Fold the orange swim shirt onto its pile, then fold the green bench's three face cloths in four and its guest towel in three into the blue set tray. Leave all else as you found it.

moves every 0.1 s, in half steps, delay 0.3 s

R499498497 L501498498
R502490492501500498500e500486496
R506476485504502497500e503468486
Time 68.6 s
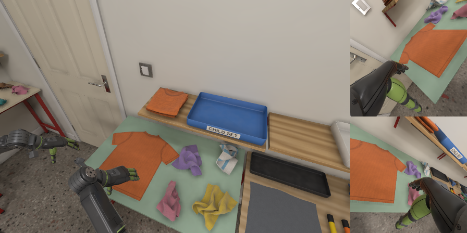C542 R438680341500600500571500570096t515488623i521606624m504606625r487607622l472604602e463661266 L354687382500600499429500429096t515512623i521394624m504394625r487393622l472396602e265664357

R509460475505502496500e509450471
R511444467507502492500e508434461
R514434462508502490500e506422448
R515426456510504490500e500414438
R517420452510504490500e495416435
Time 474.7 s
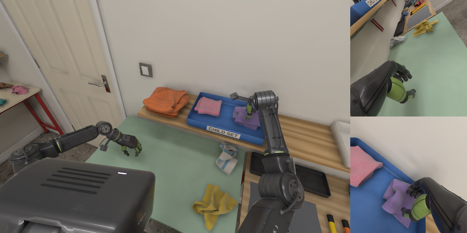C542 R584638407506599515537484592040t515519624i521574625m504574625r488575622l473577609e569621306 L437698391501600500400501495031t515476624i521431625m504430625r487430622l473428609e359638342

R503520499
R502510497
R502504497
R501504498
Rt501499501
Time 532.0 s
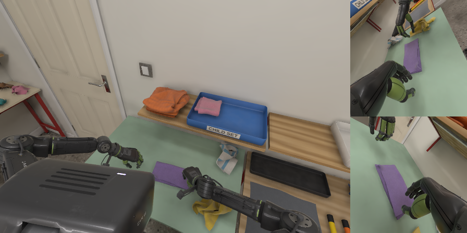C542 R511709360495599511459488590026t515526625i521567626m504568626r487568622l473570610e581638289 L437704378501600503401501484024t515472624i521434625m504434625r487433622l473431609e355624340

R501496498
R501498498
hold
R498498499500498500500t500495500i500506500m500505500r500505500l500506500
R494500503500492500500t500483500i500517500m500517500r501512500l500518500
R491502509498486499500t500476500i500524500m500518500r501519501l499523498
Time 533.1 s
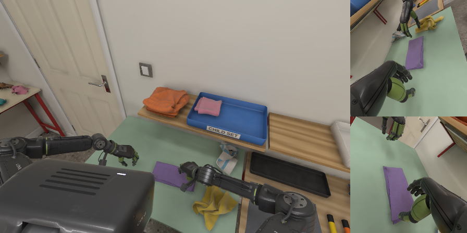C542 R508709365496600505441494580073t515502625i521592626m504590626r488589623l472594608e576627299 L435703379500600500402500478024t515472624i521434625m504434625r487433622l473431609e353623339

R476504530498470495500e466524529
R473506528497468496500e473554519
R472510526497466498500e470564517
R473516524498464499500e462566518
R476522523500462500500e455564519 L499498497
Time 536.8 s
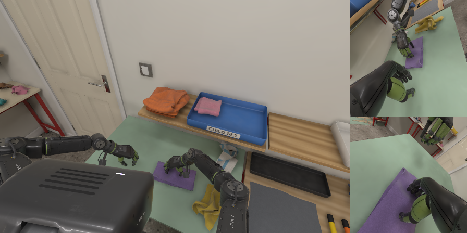C542 R494729381500600500404500529058t515509624i521583625m504582625r488579621l472582610e547651314 L435703379500600500402500478024t515472624i521434625m504434625r487433622l473431609e353623339

Rt500506500i500495500m500496500r500495500l500497500
R503502495i500495500m500496500r500495500l500496500
Rt501505500i500495500m500496500r500495500
Rt501505500i500495500m500496500r500495500l500496500
Rt501505500i500495500m500496500r500495500l500496500
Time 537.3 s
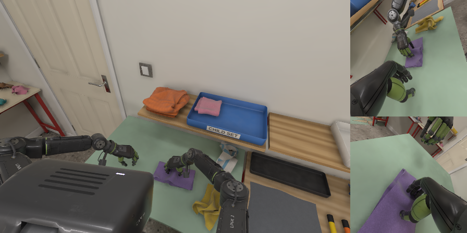C542 R494729381500600500404500529049t514513624i521578625m504577625r488572621l472577610e547651314 L435703379500600500402500478024t515472624i521434625m504434625r487433622l473431609e353623339

Rt501505500i500495500m500496500r500495500l500496500
Rt500501500i500495500m500496501r500495500l500495500
R504504497i500495500m500496501r500495500l500495500
Ri500494500m500496500r500495500l500494500
Ri500494500m500495500r500495500l500494500
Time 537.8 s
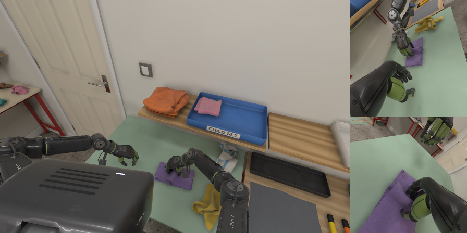C542 R494729381500600500404500529040t515516624i521573626m504572625r488565622l472571610e547651314 L435703379500600500402500478024t515472624i521434625m504434625r487433622l473431609e353623339

Ri500494500m500495500r500495500l501494500
R505502496i500493500m500495500r500495500l501494500
Ri500493500m500495500r500495500l500494500
Ri500493499m500495500r500495500l500494500
R504500497i500492499m500495500r500495500l500494500
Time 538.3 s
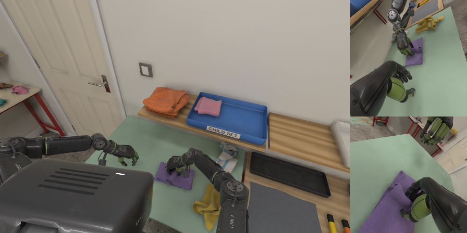C542 R494729381499600500404499529034t515516624i521565626m504565625r488557622l473561610e547651314 L435703379500600500402500478024t515472624i521434625m504434625r487433622l473431609e353623339

Ri500493499m500495500r500495500l500494500
Rm500495500r500495500l500494499
Ri500495500m500495500r500496500
Ri500495500m500495500
Ri500495500m500495500
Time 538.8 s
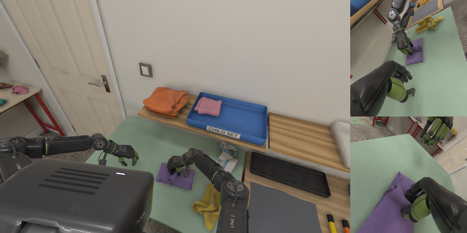C542 R494728381500600500404500529024t515516624i521556625m504557625r488549622l472551609e547651314 L435703379500600500402500478024t515472624i521434625m504434625r487433622l473431609e353623339

Ri500494499m500495500
R505500496i500495499m500494500
Rt500504500i500497499m500496499
R504500497t501515499i499497499
Rt502524496i499493497m500496497
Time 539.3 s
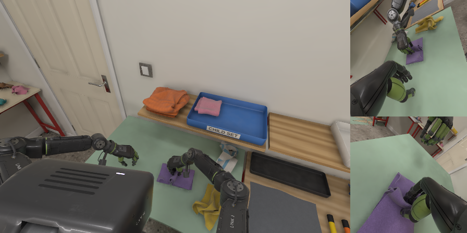C542 R494728381500600500404500528018t515516624i521548625m504550626r488547622l472550609e547651314 L435703379500600500402500478024t515472624i521434625m504434625r487433622l473431609e353623339

Rt502529493i499490495m501494497
Rt502526493i499488495m501493497
R502500497i497489495
Rt502524493m500493497
Rt503524493
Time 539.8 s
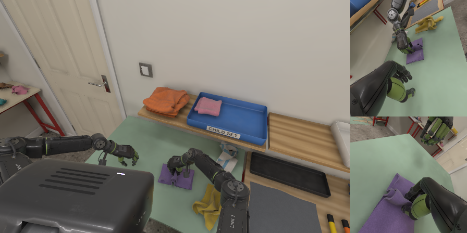C542 R494728381500600500404500529005t515527624i520547625m505547625r488547622l472550609e547651314 L435703379500600500402500478024t515472624i521434625m504434625r487433622l473431609e353623339

R501498498i501488495
R502492497t503525493
R501486494
R501476494i497489495
R500462491t502525492
R500452488
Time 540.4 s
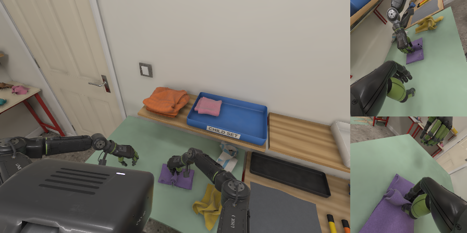C542 R495727381500600500404500529004t516527625i524546624m504547625r488547622l472550609e548650314 L435703379500600500402500478024t515472624i521434625m504434625r487433622l473431609e353623338

R500448488
R497448485500502500500
R497448480e523460499
R498450478500500500500
R497450477
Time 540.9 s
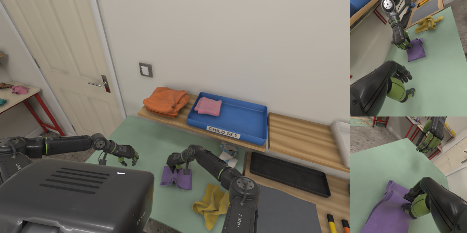C542 R494715378500600500404500529004t516527625i524546624m504547625r488547622l472550609e555643313 L435703379500600500402500478024t515472624i521434625m504434625r487433622l473431609e353623338

R497450477
R497450477
R497452480
R497456480e510466499
R498464483e508472498
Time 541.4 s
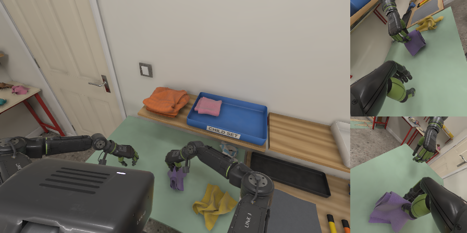C542 R493701373500600500404500529004t516527625i524546624m504547625r488547622l472550609e561633312 L435703379500600500402500478024t515472624i521434625m504434625r487433622l473431609e353623338

R498474487
R499484493
hold
R502496497
hold
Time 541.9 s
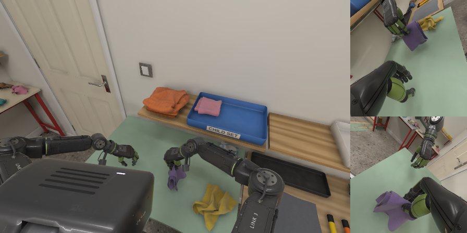C542 R492694370500600500404500529004t516527625i524546624m504547625r488547622l472550609e563627311 L435703379501600500402500478024t515472624i521434625m504434625r487433622l473431609e353623338

hold
hold
hold
R501498498
hold
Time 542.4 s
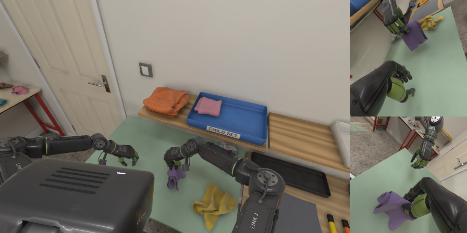C542 R492694370500600500404500529004t516527625i524546624m504547625r488547622l472550609e563627310 L435703379500600500402500478024t515472624i521434625m504434625r487433622l473431609e353623338

hold
hold
hold
hold
hold
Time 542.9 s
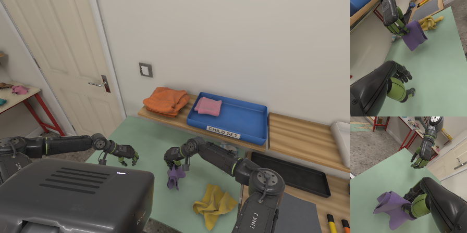C542 R492694370500600500404500529004t516527625i524546624m504547625r488547622l472550609e563627311 L435703379500600500402500478024t515472624i521434625m504434625r487433622l473431609e353623338

hold
R507488495502504501500
R515478490504512505500
R523466483505518507500
R528456479506522510500
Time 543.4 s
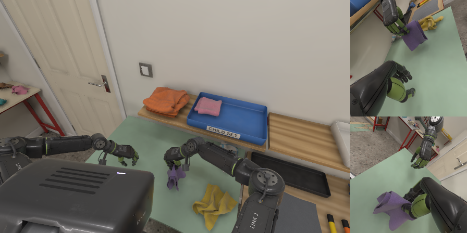C542 R493693370499600501405499532004t516527625i524546624m504547625r488547622l472550609e564626310 L435703379501600500402500478024t515472624i521434625m504434625r487433622l473431609e353623338

R533448477507528513500e549462454
R534446476508530514500t502525492e546456450
R534444476508532514500
R535444474507532513500
R535440474508532514500
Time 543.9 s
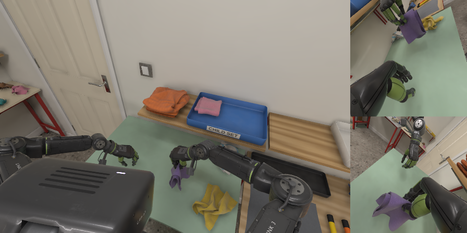C542 R500681365490599509416487553004t515528625i524547624m504548626r488547622l472550609e576617299 L435703379500600500402500478024t515472624i521434625m504434625r487433622l473431609e353623339

R537442475508532514500
R541438479508532511500
R548434483507532508500
R551430487508534507500e523480437
R554428489509534505500
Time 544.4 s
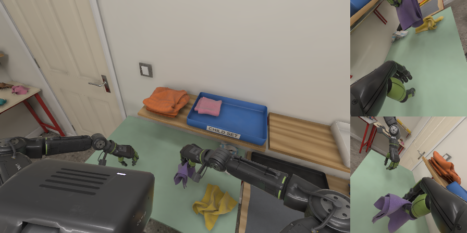C542 R509666360484597520435474572004t513528624i524547624m504548626r488547622l472550609e586607282 L435703379501600500402500478024t515472624i521434625m504434625r487433622l473431609e353623338

R554428489508534502500
R554428489508534502500
R554426489508534502500
R554426489507534504500
R551428490507534504500
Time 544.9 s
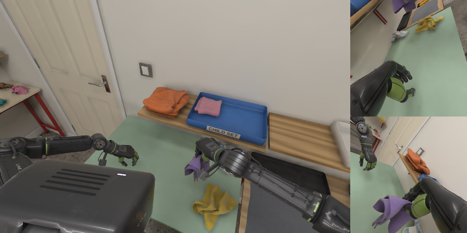C542 R524647357488594532462466586004t512528624i524546624m503549626r488547622l472550609e591603265 L435703379500600500402500478024t515472624i521434625m504434625r487433622l473431609e353623338

R553428491510536503500e501484466
R553428491510534503500e499482469
R552430493508534502500
R555436512506532501500
R558444535507528499500
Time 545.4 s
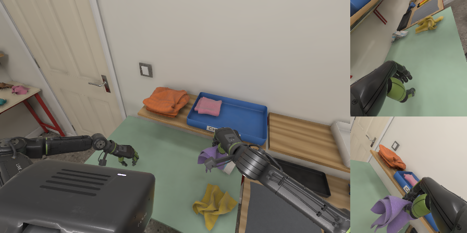C542 R538628355497591542492458590004t511529624i524546624m503549626r488547622l472550609e592600255 L435703379500600500402500478024t515472624i521434625m504434625r487433622l473431609e353623339

R560448545508528498500
R558448544508528498500
R558448544508528498500e485472526
R558450544508528498500
R557456546511524497500
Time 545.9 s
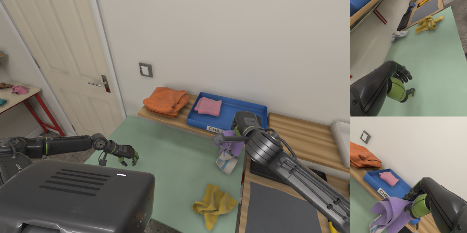C542 R555613364509588547517452586004t510529624i524546624m503550627r488548622l472550609e590595258 L435703379500600500402500478024t515472624i521434625m504434625r487433622l473431609e353623339

R553468553511518497500
R552488563512510495500
R547502572515504494500e491508541
R546510574515502494500e490512543
R545510575515500494500e491518545
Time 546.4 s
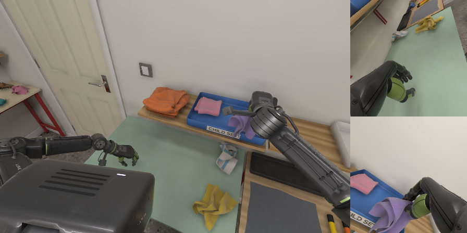C542 R572604381521583552531444577004t510529624i524546624m503550627r488548622l472550609e587592267 L435703379500600500402500478024t515472624i521434625m504434625r487433622l473431609e353623339

R543512574515500494500e489522549
R543514574516500495500e486522550
R537524573520500493500
R531534572524500490500
R526538567523500492500
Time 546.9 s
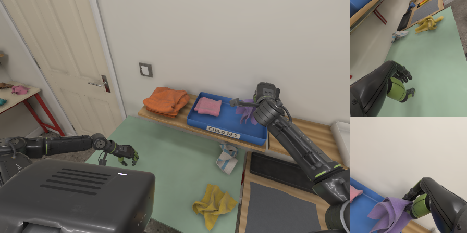C542 R583607400525575561529434570003t510529624i524546624m503550627r488548622l472550609e584596279 L435703379500600500402500478024t515472624i521434625m504434625r487433622l473431609e353623338

R524532559522498494500
R517524544517498494500
R511518529512500495500t507523493
R507506513508500498500
hold
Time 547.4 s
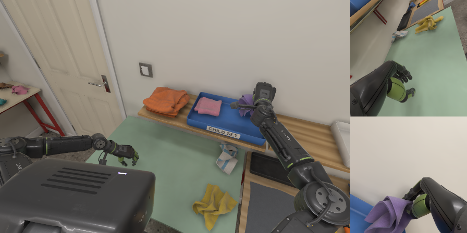C542 R591615418530562573523421557003t510529624i524546624m503550627r488548622l472550609e580609292 L435703379500600500402500478024t515472624i521434625m504434625r487433622l473431609e353623338

R502498497
hold
hold
hold
hold
hold
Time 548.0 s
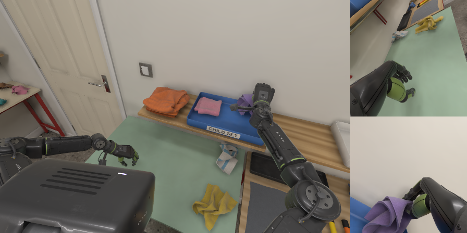C542 R592616420530559575522419555003t510530624i524546624m503550627r488548622l472550609e579612294 L435703379500600500402500478024t515472624i521434625m504434625r487433622l473431609e353623338

R496496486496502503500
R491496475491502504500
R488494464484500505500e508458477
R484494455477500508500e507446472
R483492445474500510500e508448465
R480496441471500511500e506452464
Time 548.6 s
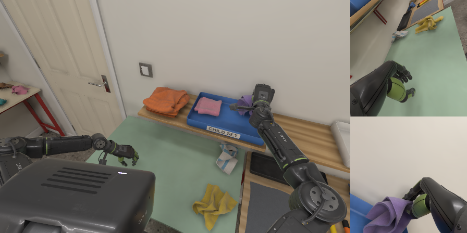C542 R590616416529565571524424560003t510529624i524546624m503550627r488548622l472550609e581608291 L435703379500600500402500478024t515472624i521434625m504434625r487433622l473431609e353623338

R479496440471500511500
R477500439471500511500
R477504439474500510500
R477506439476500510500
R478508437479500509500
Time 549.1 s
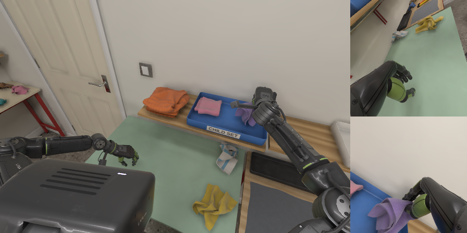C542 R583616399521584550532446578004t510529624i523545624m503550627r488547622l472550609e583596281 L435703379500600500402500478024t515472624i521434625m504434625r487433622l473431609e353623338

R477508439484500507500i496491496e509488468
R479508443e510492466
R481508448
R486508460497500501500i499490495
R491504472
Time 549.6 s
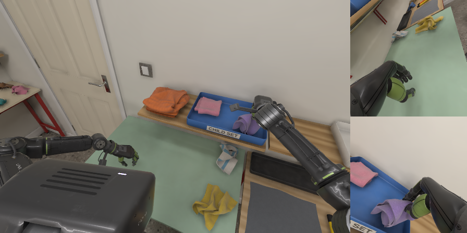C542 R577619384516591539535458584004t509529624i520546624m503549626r488547622l472550609e585593272 L435703379500600500402500478024t515472624i521434625m504434625r487433622l473431609e353623338

R495500484
hold
R499498497
hold
R500498496
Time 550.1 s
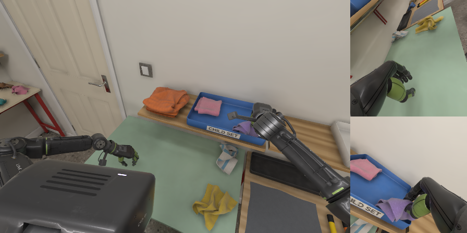C542 R575621378515591538535459584004t509529624i520547624m503549626r488547622l472550609e587594267 L435703379500600500402500478024t515472624i521434625m504434625r487433622l473431609e353623338

R497500489502500501500
R495504481503498502500
R492508473506496506500
R491510467508496507500
R490512465508496507500
R490516465509496505500
R489518466509496505500
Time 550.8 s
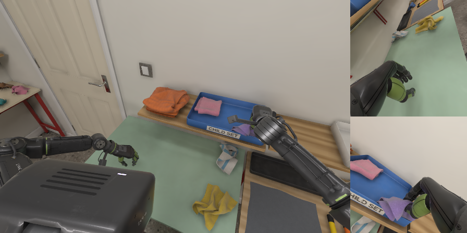C542 R573622374512590541534457584004t509529624i520547624m503550626r488547622l472550609e590597262 L435703379500600500402500478024t515472624i521434625m504434625r487433622l473431609e353623338

R488520468509496505500
R492516473510496503500
R493512480508498502500
R495506488503498502500
hold
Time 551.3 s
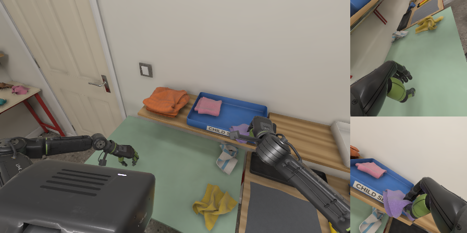C542 R570627366507587549533452581004t509529624i520547624m503550626r488547622l472550609e593604253 L435703379500600500402500478024t515472624i521434625m504434625r487433622l473431609e353623338

hold
hold
hold
R503498504e498490503
R506500510501502498500
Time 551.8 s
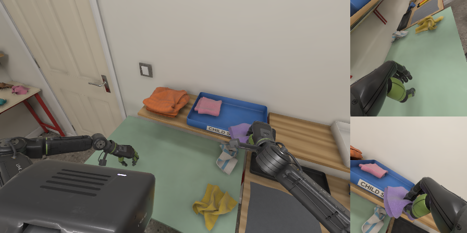C542 R569628364506586551533450580004t509529624i520547624m503550626r488547622l472550609e593605251 L435703379500600500402500478024t515472624i521434625m504434625r487433622l473431609e353623339

R510500519502502497500
R510502526502502497500
R512502532502502497500
R514502533503504495500
R513504535501504494500
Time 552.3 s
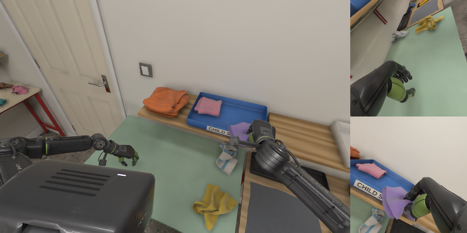C542 R572629370508585552533449579004t509529624i520547624m503550626r488547622l472550609e593604255 L435703379500600500402500478024t515472624i521434625m504434625r487433622l473431609e353623339

R513506535
R515508536502502497500
R515510534502502497500
R513510530502502497500e492494527
R510508526502502497500e492496527
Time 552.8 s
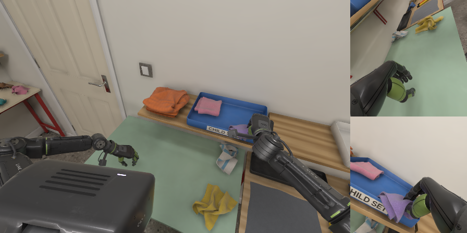C542 R575630379513584552532447578004t509529624i520547624m503550627r488547622l472550609e591603263 L435703379500600500402500478024t515472624i521434625m504434625r487433622l473431609e353623339

R507502520
R507502513
R504498505
hold
hold
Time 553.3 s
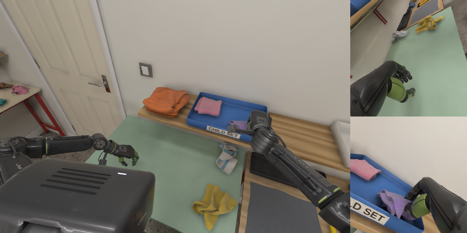C542 R578633386515584552532446578004t509529624i520547624m503550627r488547622l472550609e590603269 L435703379500600500402500478024t515472624i521434625m504434625r487433622l473431609e353623338

hold
R499486497497502501500
R500474496492500502500
R497458494487500507500
R496446491483500509500
R496438486479500509500
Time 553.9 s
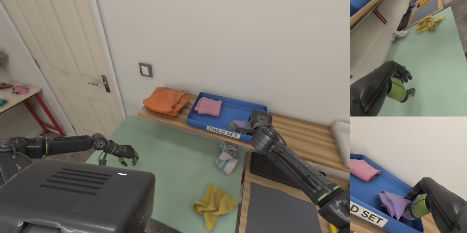C542 R578629386514586549533449580004t509529624i520547624m503550627r488547622l472550609e589601269 L435703379500600500402500478024t515472624i521434625m504434625r487433622l473431609e353623338

R493438480478500511500e480456507
R485450464477498512500e484460496
R481464448477498512500
R479470443474498513500
R479476443474500513500
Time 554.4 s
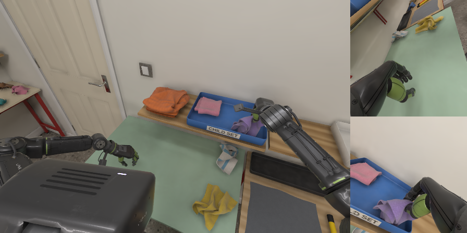C542 R576617381506594533536467587004t509529624i520547624m503549626r488547622l472550609e585591270 L435703379500600500402500478024t515472624i521434625m504434625r487433622l473431609e353623338

R478494444474500513500
R480514445474500513500
R481528448474500513500
R485536453474500513500
R493544476475500511500
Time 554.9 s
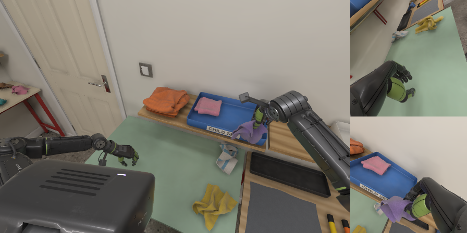C542 R569614365493599511538492592004t509528624i520546624m503549626r488547622l472550609e585588266 L435703379500600500402500478024t515472624i521434625m504434625r487433622l473431609e353623338

R501548498479500509500e495504522
R502542508484500507500
R503528506488500505500t507525492
R502512501
hold
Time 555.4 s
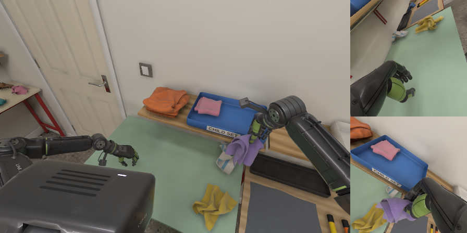C542 R567627360483598490538515591004t510528624i520546624m504549626r488547622l472550609e585590268 L435703379500600500402500478024t515472624i521434625m504434625r487433622l473431609e353623338

R500498496
hold
hold
hold
hold
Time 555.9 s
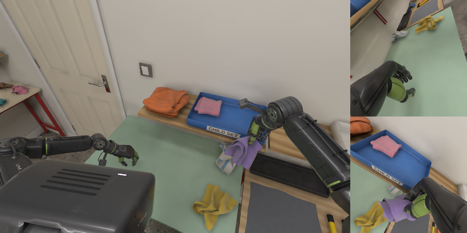C542 R567628360483598489538517591004t510528624i520546624m504549626r488547622l472550609e585590270 L435703379500600500402500478024t515472624i521434625m504434625r487433622l473431609e353623338

hold
hold
R501498498494500503500
R503498499484502507500
R502500501478502511500
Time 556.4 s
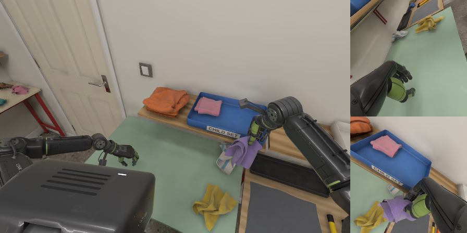C542 R567628360482598489538517591004t510528624i520546624m504549626r488547622l472550609e585590270 L435703379500600500402500478024t515472624i521434625m504434625r487433622l473431609e353623338

R501500503474500513500
R503500502472502514500
R503500502471502516500
R502498501471502516500
R502500501472500514500
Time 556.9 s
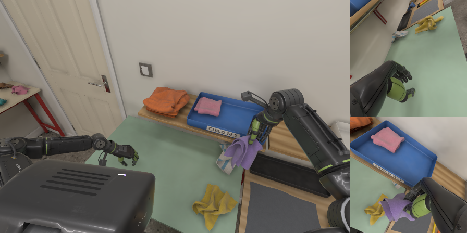C542 R568628360471590468536542584004t510528624i520546624m504548626r488547622l472550609e581590279 L435703379500600500402500478024t515472624i521434625m504434625r487433622l473431609e353623338

R501500498478500511500
R501500498483500509500
hold
R499498497497500501500
R500498496
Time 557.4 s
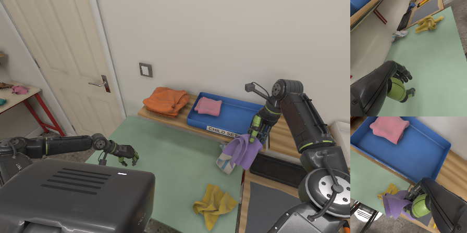C542 R568628361461578451530561573004t510528624i520546624m504548625r488547622l472550609e574591292 L435703379500600500402500478024t515472624i521434625m504434625r487433622l473431609e353623338

hold
hold
hold
hold
hold
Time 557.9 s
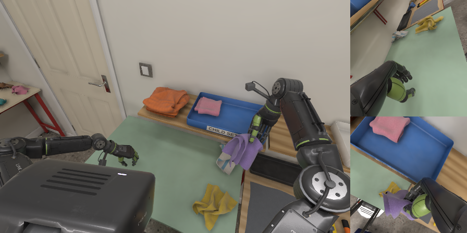C542 R568628360461578450530562573004t510528624i520546624m504548625r488547622l472550609e573592292 L435703379500600500402500478024t515472624i521434625m504434625r487433622l473431609e353623338

hold
hold
hold
R500492496505500498500
R500484496512500495500e508486482
